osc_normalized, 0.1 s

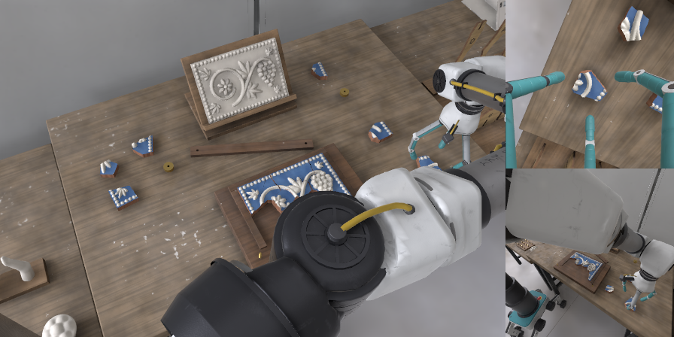R 99 -826 74, 1 1 -100, 95 -32 0, 85, tips 0 -49 199, 42 24 199, -42 25 199. Base. Camera -50 -49 997, 40 -37 -84, -68 -74 0

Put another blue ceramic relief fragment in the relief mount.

[-0.004, -0.009, -0.007, 0.000, -0.002, -0.019, 0.02, 0.000, 0.000, 0.000, 0.000, 0.000, 0.000, 0.000, 0.000, 0.000, 0.000, 0.000, 0.000]
